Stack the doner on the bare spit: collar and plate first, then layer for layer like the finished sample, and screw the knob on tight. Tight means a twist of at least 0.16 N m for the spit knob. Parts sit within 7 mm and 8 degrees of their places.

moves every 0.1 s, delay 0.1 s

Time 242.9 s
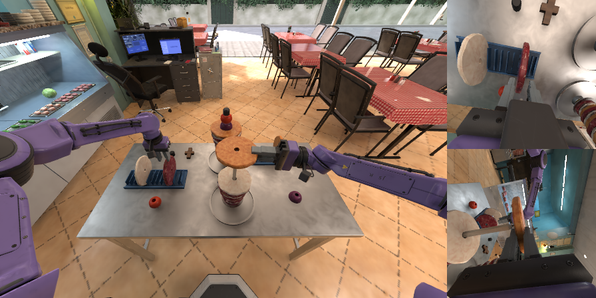C545 R520592337401499513501400500015e624568266 L428638372500600509600500498029e398552294 E500545

R501522500
R500524500
R500527500
R500530500
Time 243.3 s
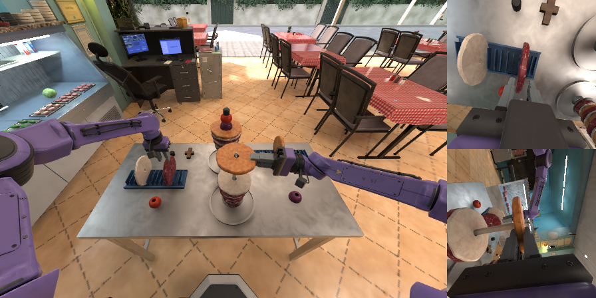C545 R520600337401499513501400500015e623570269 L428638372500600509600500498029e398552294 E500545

R501535499
R501539499
R500539500
R499535500
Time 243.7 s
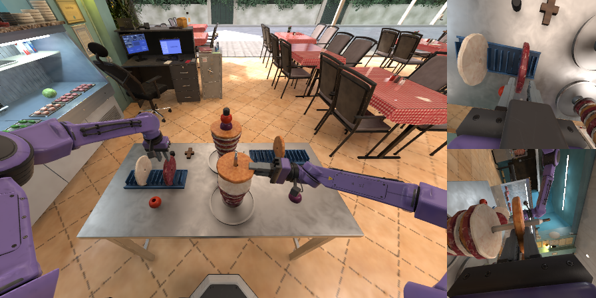C545 R520613337401499513501400500015e622574272 L428638372500600509600500498029e398552294 E500545

R499527500
R500519500
R500511499
R500505499
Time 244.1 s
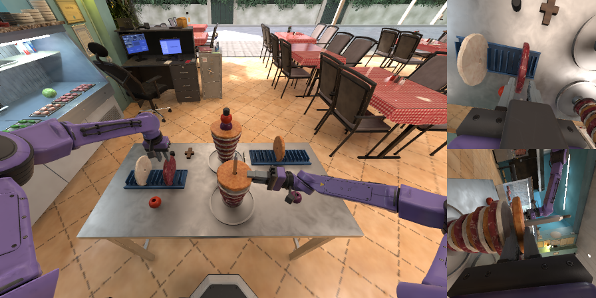C545 R520624337401499513501400500015e620579276 L428638372500600509600500498029e398552294 E500545

hold
hold
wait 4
R499498499
hold
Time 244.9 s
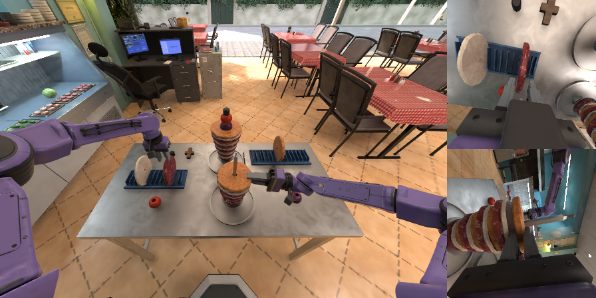C545 R520626337401500513500400500015e619579277 L428638372500600509600500498029e398552294 E500545

hold
hold
R500498500500500500514
R500497500500500500508
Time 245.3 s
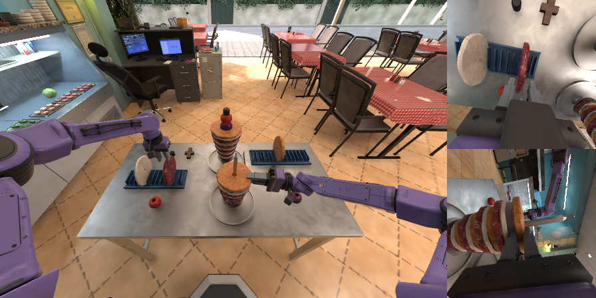C545 R520625337401500513500400500016e620579277 L428638372500600509600500498029e398552294 E500545

hold
R501500499
R502500499
R504499499
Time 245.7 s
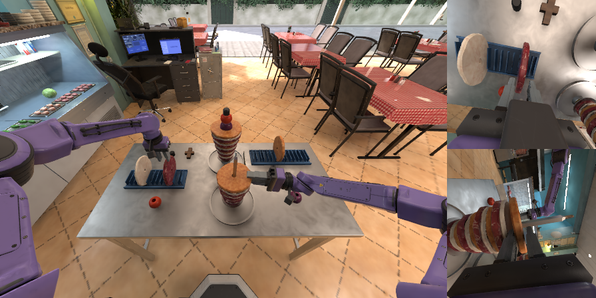C545 R520625337401500513500400500023e620579276 L428638372500600509600500498029e398552294 E500545

R509499498
R514499498
R518500497
R521499497
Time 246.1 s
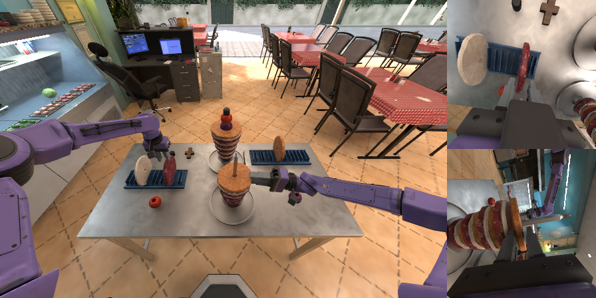C545 R523625336401500513500400500023e621579274 L428638372500600509600500498029e398552294 E500545

R524498496
R526497496
R521497497
R514498498
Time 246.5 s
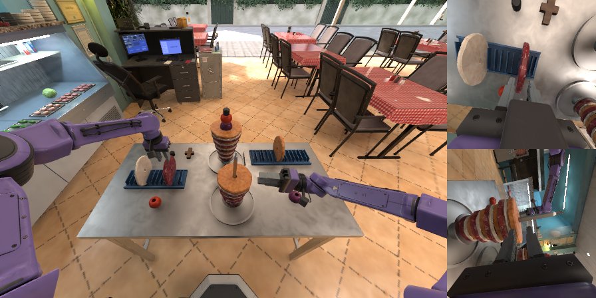C545 R532624335401500513500400500023e624578269 L428638372500600509600500498029e398552294 E500545

hold
R502500500
hold
hold
hold
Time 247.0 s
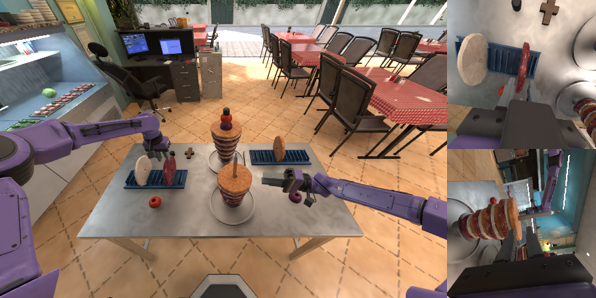C545 R535624335401500513500400500023e625578267 L428638372500600509600500498029e398552294 E500545

R500500500
R500501504497502499500e501503498
R500503511491505498500
R501505520484509497500
R503507528478513497500
R506511536472518497500e499497503
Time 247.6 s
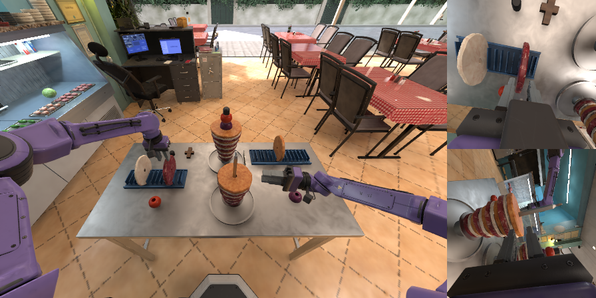C545 R535624339402503519499401510023e625577267 L428638372500600509600500498029e398552294 E500545

R510513542467523497500e499498502
R516514547463529498500e499497502
R522514550461534501500e498494503
R528514550461538504500e497493504 Le502497500
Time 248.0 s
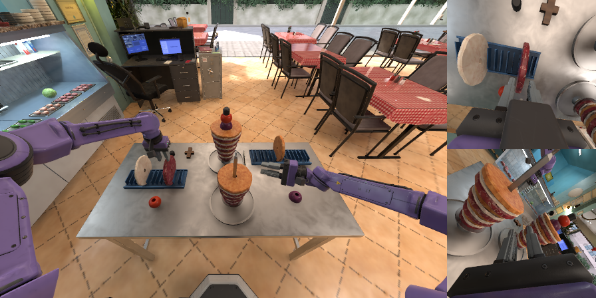C545 R538629354410518540504413549023e624577269 L428638372500600509600500498029e398552294 E500545

R535513549462542508500e497494505
R541510546465546510500e497493505
R545507540468548513500e497493504
R547503533473549515500e497493504
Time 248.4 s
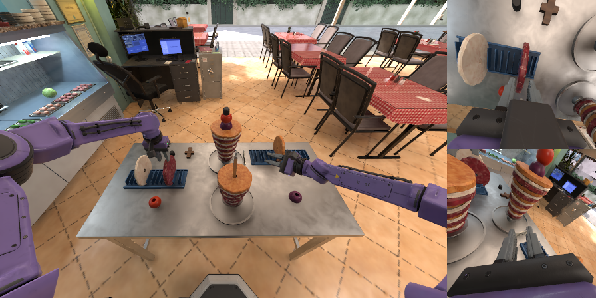C545 R551634372436538567543447573023e623574271 L428638372500600509600500498029e398551294 E500545

R548500527478548516500e498495503
R546497521483546516500e498495503
R542497514488541516500e498495503
R536496509492536514500e498495502
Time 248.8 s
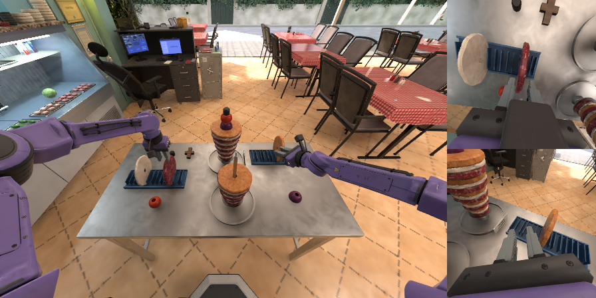C545 R568635383472552581588480543023e622572272 L428638372500600509600500498029e398552294 E500545

R530495506495530511500e498496503
R522495503497523508500e498497502
R514497501498515505500
R507499500
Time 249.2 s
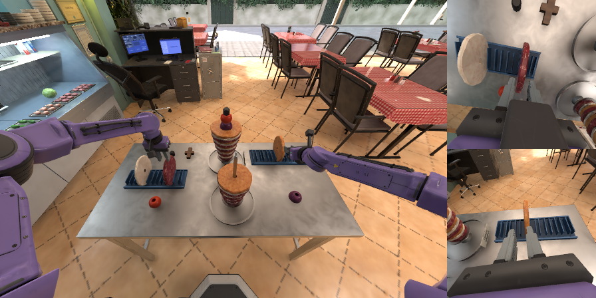C545 R580634385496556582600497506023e621570273 L428638372500600509600500498029e398552294 E500545

R502499500500503501500
hold
R500500500500500500500
hold
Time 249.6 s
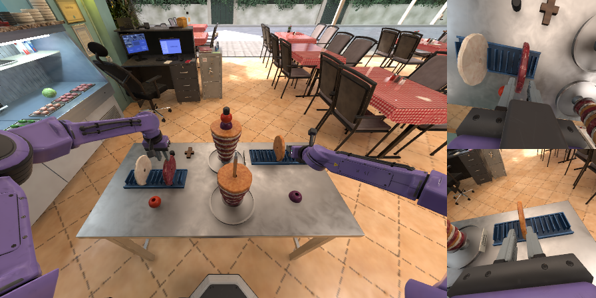C545 R581633385501557582600500499023e621569273 L428637372500600509600500498029e398551294 E500545

hold
R500502501
R500505503500500500503
R500513508
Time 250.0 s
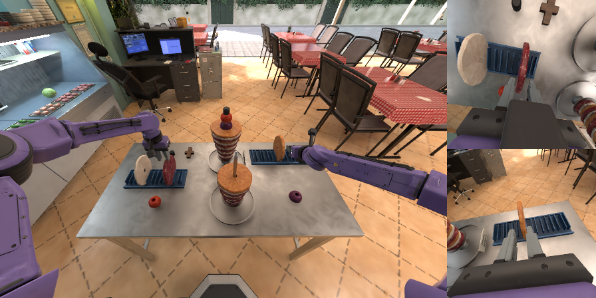C545 R582633386500557582600500500023e621569274 L428637372500600509600500498029e398551294 E500545

R501522513500500500504
R501529516
R500530518
R500524514
